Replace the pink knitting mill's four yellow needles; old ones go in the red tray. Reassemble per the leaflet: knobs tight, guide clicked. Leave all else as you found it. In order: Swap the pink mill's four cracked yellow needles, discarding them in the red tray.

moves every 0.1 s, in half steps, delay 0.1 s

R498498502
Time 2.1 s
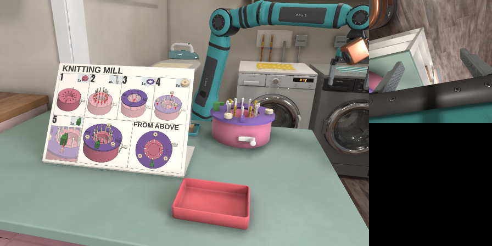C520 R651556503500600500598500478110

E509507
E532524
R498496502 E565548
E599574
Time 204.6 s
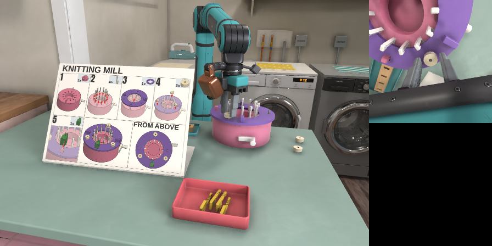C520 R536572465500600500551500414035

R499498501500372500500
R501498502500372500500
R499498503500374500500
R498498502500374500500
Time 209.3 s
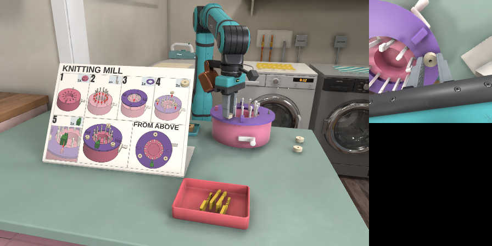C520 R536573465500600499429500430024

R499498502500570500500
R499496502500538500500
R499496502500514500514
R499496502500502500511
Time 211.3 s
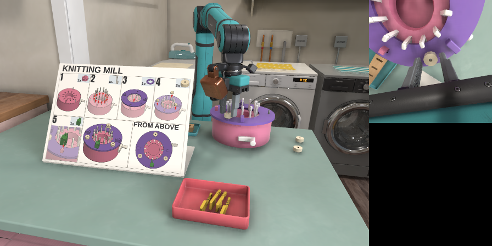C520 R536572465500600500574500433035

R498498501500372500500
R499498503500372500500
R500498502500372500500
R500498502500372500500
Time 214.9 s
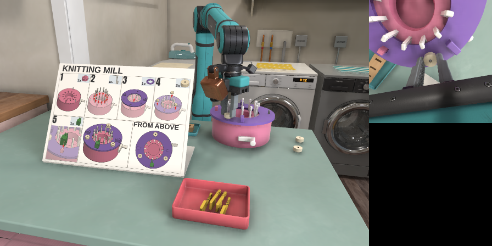C520 R536573465501600500560500420024

R499498502500626500500
R500498502500626500500
R500498502500628500500
R498498502500628500500
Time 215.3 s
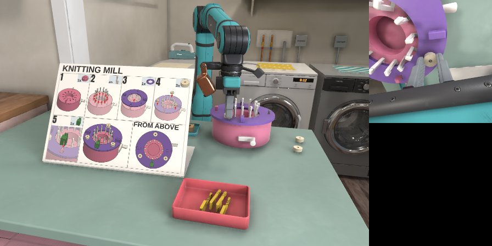C520 R536573465500600500483500401024

R499498503502628499500
R499498503502620499500
R500498503501598499500
R499498502500570500500
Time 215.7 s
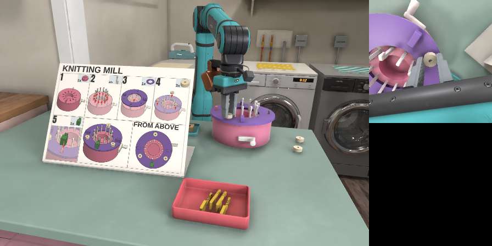C520 R536573465500600500417500445024

R499498502500538500500
R499498502500514500515
R499498502500502500511
hold
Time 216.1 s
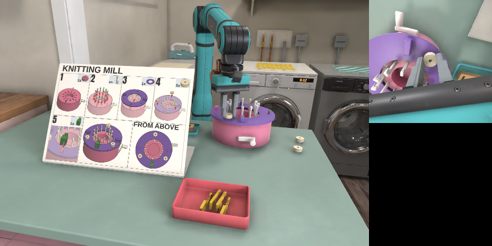C520 R536573465500600500403500474025

hold
R499496502500486500500
R499494502500446500500
R499492502500404500500
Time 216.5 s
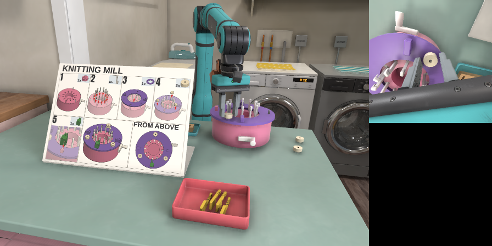C520 R536573465500600500404500473035

R499494502500380500500
R501496503500374500500
R500498503500372500500
R499498503500372500500
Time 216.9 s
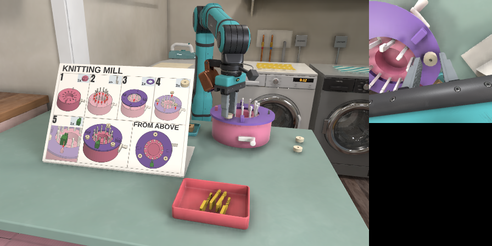C520 R536572465500600500443500418035

R499496503500372500500
R498496502500372500500
R498496502498372500500
R500498502498374500500
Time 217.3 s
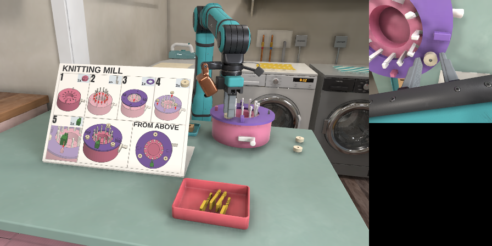C520 R536572465500600500522500403035

R499498502498374499500
R500498503500374500500
R499498501500372500500
R499498503500372500500
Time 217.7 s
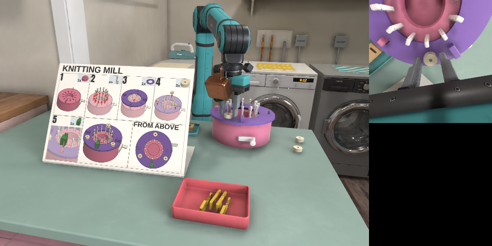C520 R536572465500600500586500449035

R499498503500372500500
R498496502500372500500
R500496502500372500500
R499498502501374498500
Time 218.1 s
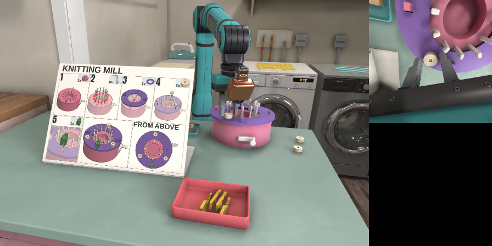C520 R536572465500600500596500529035

R499498502501374498500
R499498502500374500500
R498498501500372500500
R499498503500380500500
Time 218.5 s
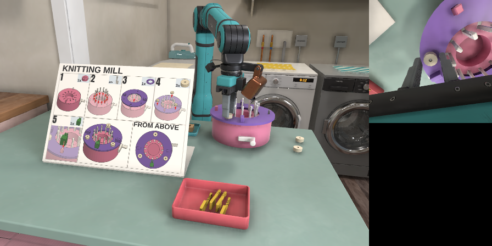C520 R536572465500600500544500590035

R499500502500402500500
R500502502500430500500
R500500502500462500500
hold
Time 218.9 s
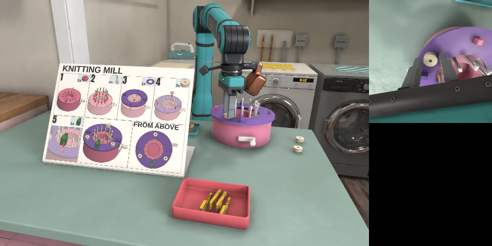C520 R536572465500600500484500599035

hold
hold
R499498502500500500465
hold
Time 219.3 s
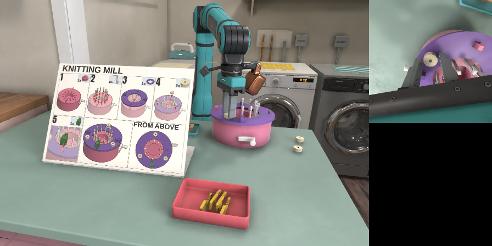C520 R536572465500600500474500596035

hold
hold
R499498502500514500500
R499500502500556500500
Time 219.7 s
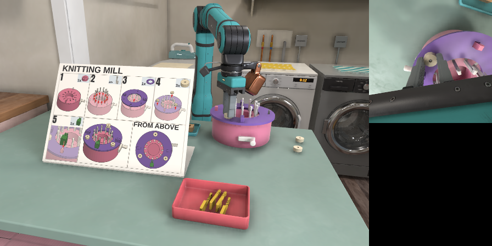C520 R536572465499600500474500596024

R500500502500598500500
R500500502500622500500
R500500502500628500500
R499500502500628498500
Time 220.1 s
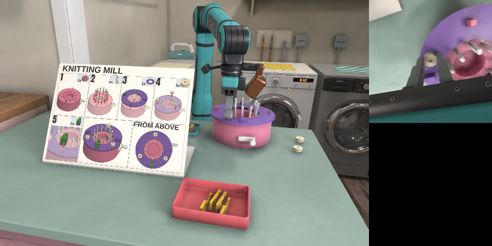C520 R536573465500600500533500594024

R499500503497630499500
R500500503500630500500
R500498503500630500500
R499498502500628500500
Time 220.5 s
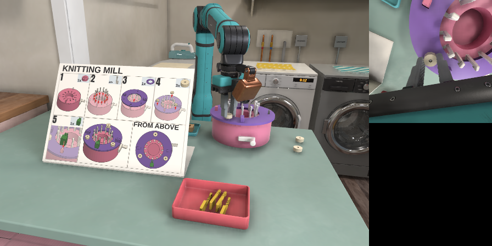C520 R536573465500600500587500548024

R499498502500628500500
R500498502500628500500
R498498502500630500500
R499498503500630500500
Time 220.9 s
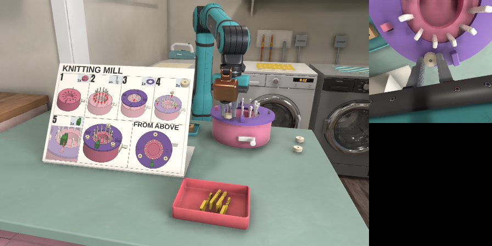C520 R536573465501600500595499468024

R499498503501628502500
R499498501501628501500
R499498502502622501500
R499498502502604501500
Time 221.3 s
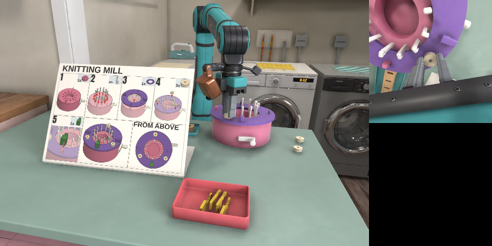C520 R536573465500600500531500405024

R500498502500584500500
R500498502500572500500
R500498502500568500500
R498498502500568500500
